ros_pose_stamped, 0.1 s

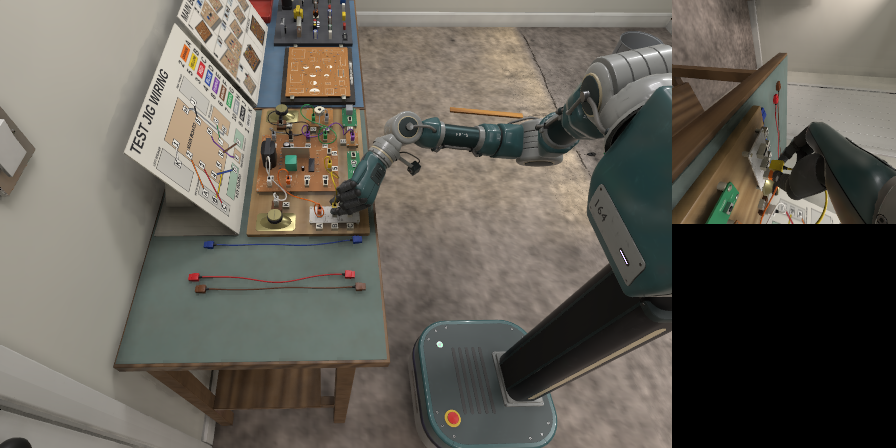R 475 -240 835, 81 6 -59, -1 100 9, 3, tips 15 34 124, 16 59 125, 7 45 63, -10 43 56, -22 41 51. Base. Camera 498 308 1550, -3 -57 -82, -100 3 1
pose: {position: {x: 0.4746, y: -0.2396, z: 0.8351}, orientation: {x: 0.016, y: 0.891, z: 0.040, w: 0.452}}
gripper: {position: 0.0032}
thumb: {thumb_x: 0.0151, thumb_y: 0.0338, thumb_z: 0.1241}
index: {index_x: 0.0156, index_y: 0.0593, index_z: 0.1254}
middle: {middle_x: 0.0069, middle_y: 0.0448, middle_z: 0.0628}
ring: {ring_x: -0.0101, ring_y: 0.0426, ring_z: 0.0559}
little: {little_x: -0.0216, little_y: 0.0414, little_z: 0.0512}
base: {forward: 0.0000, left: 0.0000, turn_left: 0.000}

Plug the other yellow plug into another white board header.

pose: {position: {x: 0.4736, y: -0.2394, z: 0.8335}, orientation: {x: 0.017, y: 0.890, z: 0.041, w: 0.453}}
gripper: {position: 0.0000}
thumb: {thumb_x: 0.0169, thumb_y: 0.0483, thumb_z: 0.1192}
index: {index_x: 0.0176, index_y: 0.0456, index_z: 0.1206}
middle: {middle_x: 0.0069, middle_y: 0.0448, middle_z: 0.0627}
ring: {ring_x: -0.0106, ring_y: 0.0422, ring_z: 0.0564}
little: {little_x: -0.0209, little_y: 0.0406, little_z: 0.0520}
base: {forward: 0.0000, left: -0.0001, turn_left: 0.000}
